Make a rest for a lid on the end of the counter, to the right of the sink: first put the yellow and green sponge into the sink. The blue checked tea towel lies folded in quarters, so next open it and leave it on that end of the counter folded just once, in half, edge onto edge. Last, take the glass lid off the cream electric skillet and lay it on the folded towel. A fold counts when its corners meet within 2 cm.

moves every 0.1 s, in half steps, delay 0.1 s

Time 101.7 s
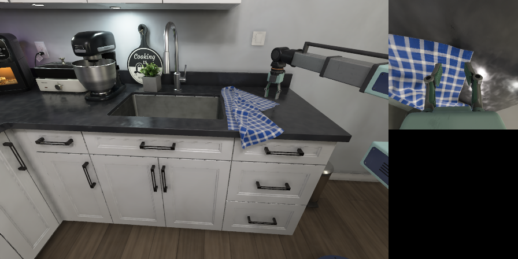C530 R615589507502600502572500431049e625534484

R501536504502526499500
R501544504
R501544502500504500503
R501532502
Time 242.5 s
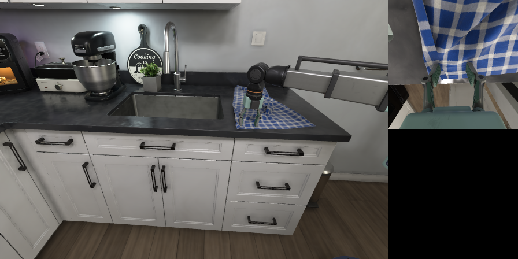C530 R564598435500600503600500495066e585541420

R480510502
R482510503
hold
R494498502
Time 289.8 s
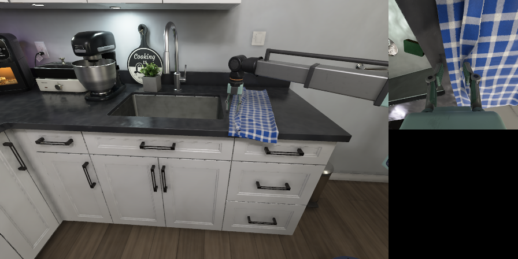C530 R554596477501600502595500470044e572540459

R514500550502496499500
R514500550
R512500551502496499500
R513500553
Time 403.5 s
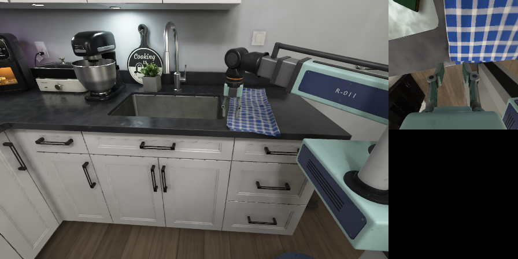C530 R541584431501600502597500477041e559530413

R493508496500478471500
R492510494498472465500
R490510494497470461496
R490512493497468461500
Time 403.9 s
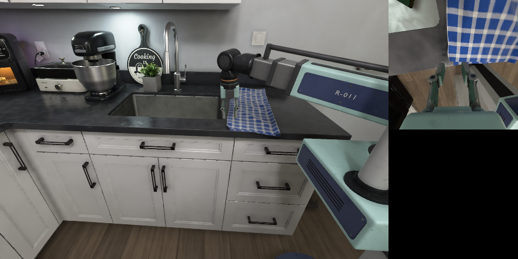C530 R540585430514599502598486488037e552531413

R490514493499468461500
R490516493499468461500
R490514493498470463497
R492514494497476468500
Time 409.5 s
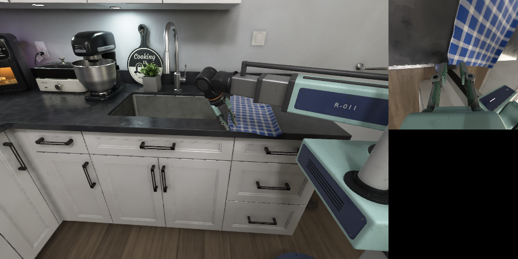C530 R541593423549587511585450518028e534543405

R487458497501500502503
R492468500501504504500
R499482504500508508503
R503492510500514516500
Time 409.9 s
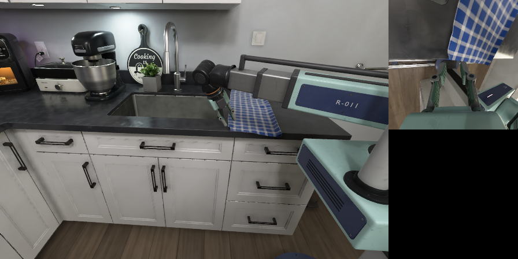C530 R538587423548587511585451517031e532538404

R504494513500518523500
R506494515502522529500
R507494517500526531504
R507494519501526533500
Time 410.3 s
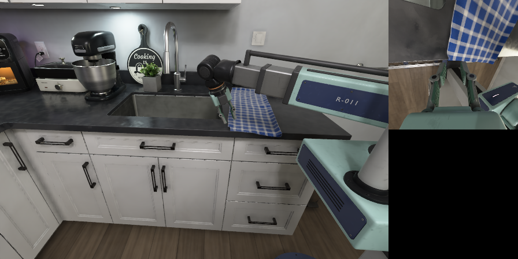C530 R539585425539592507591460509032e537535407

R507494519502528535500
R507494519502528535500
R507496519502528535503
R507496517501526533500
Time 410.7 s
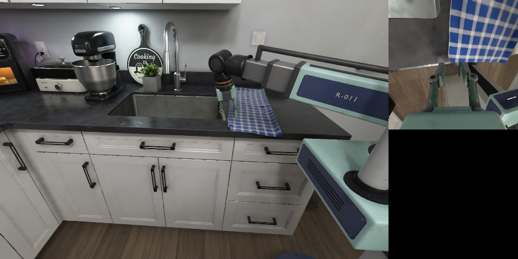C530 R540584428522597503597478495036e547532411

R506496515502524531500
R506496513503520524500
R505498509501514518500
R502500506501508510500
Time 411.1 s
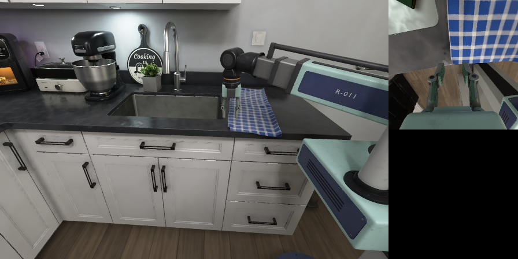C530 R541584430505600502598495481039e557530413

R501500502
hold
hold
R502502499500494500497
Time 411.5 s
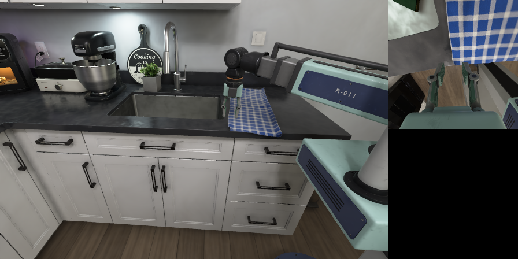C530 R541583431501600502597500477039e559530413

R504504499500486500492
R506506498499474498500
R508508498501466496486
R510508497500458494500
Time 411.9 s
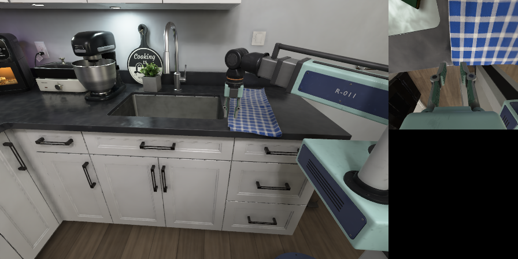C530 R542584431501600502599499486028e560530413

R510510497500454494494
R510510497500452494500
R510512497500452494493
R511512495500452494500
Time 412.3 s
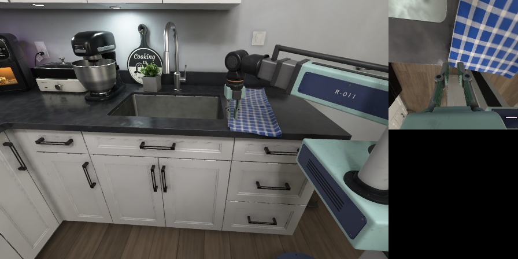C530 R543586430504600503599496511015e560532412

R511512495500450494497
R511514495500450494500
R510514497500452494495
R508514498500456494500
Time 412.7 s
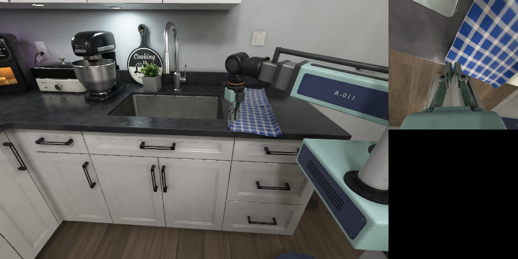C530 R545588430506600504592493538002e560533411

R506514498500462494500
R503520497501474496500
R501528498499486498500
R499530496500494500500
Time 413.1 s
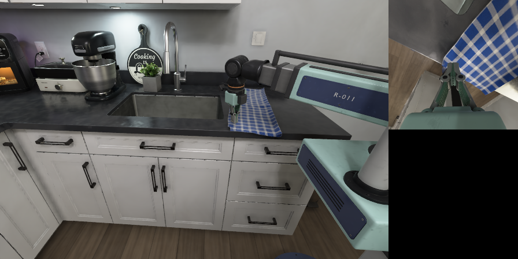C530 R546591429508599506583490555000e560535410

R494528493
R489520491
R484510488
R482506488
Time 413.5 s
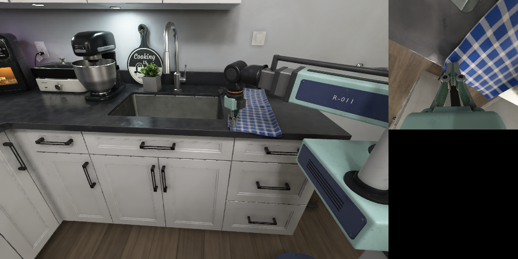C530 R545595428508599506582490557000e560539409

R482504486
R482506488
R485508490
R490510493
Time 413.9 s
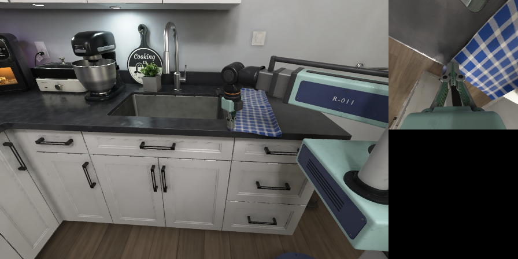C530 R542596426508599506582490557000e557540407

R492512494
hold
R498506499
hold
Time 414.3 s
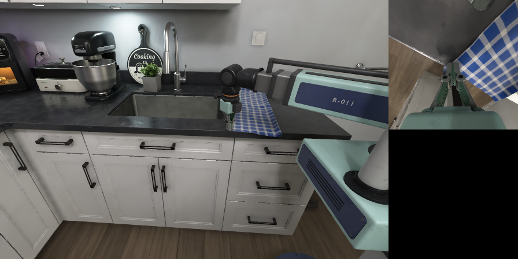C530 R541597425508599506582490557000e556541406

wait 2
R500500500
R500488500
R500474500
R501464502500502500500
R501462504500508500510
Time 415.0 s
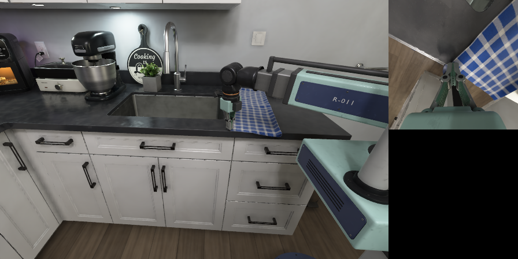C530 R541595425508599506582490557000e556540406

R500468506501518502508
R500476506499528504513
R500482508499538504500
R500484508500544506513
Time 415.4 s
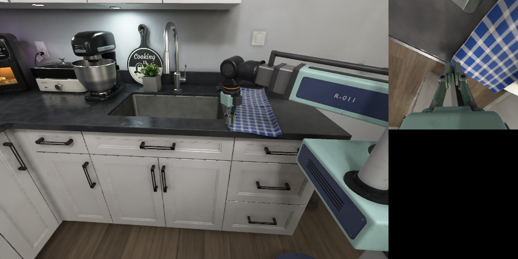C530 R541590426507600505587491548006e556536407

R501484510500546506500
R501486510500546506506
R501486512500546506500
R499486513500548506506
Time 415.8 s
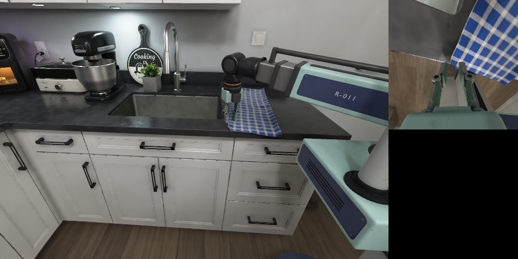C530 R541587428505600503597494524025e557533410

R501486510500548506500
R501486510500548506505
R501488510499544504500
R501488510499542504503
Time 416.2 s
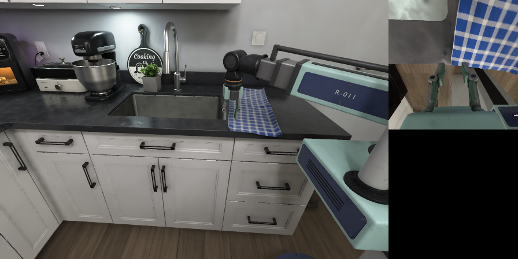C530 R541585429502600502600498498037e558531412

R500490508501534504500
R500494506501526504500
hold
hold
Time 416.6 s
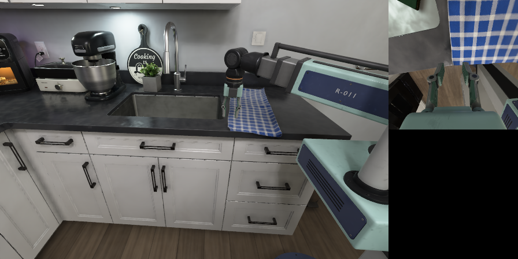C530 R541584431500600502598500479040e559530413

R501500502500502500500
hold
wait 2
R509510504500500500489
R519522507500500500474
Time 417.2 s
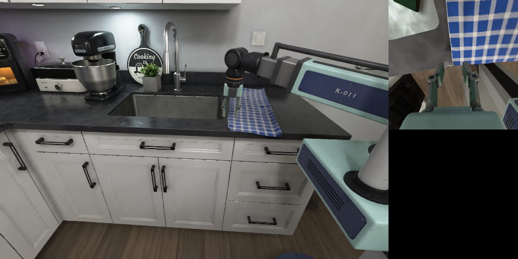C530 R541584431500600502597500477040e559530413

R530538512
R533548515
R527552513
R517550508
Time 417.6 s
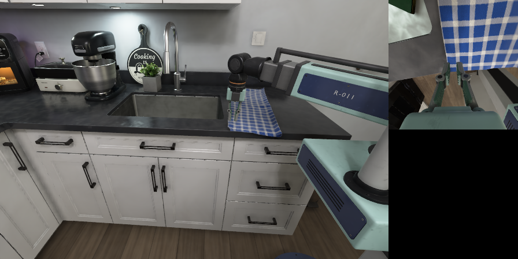C530 R545590433500600502597500477014e563534414

R507540504
R504530499
R499520496
R497512490
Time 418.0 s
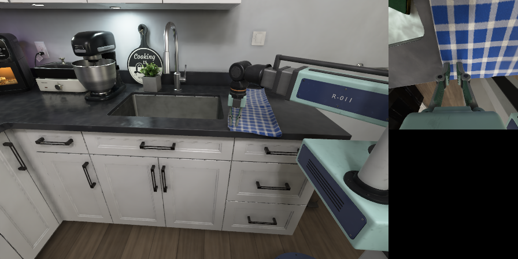C530 R547596434500600502597500477014e565540415

R496506487
R498504484
R497504482
R497504482
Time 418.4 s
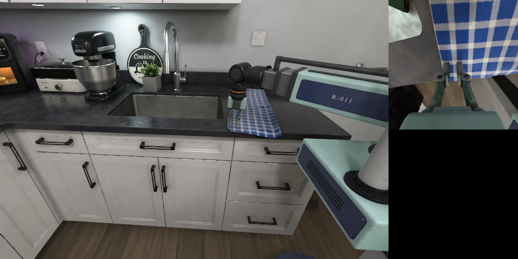C530 R547597432500600502597500477014e564541414

R496504485
R497502490
R498492494
R499480498
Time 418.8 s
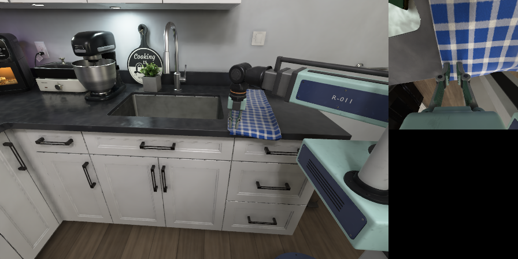C530 R546597430500600502597500477014e564541411

R498468499
R493458498500500500517
R484452494
R475448492500500500526
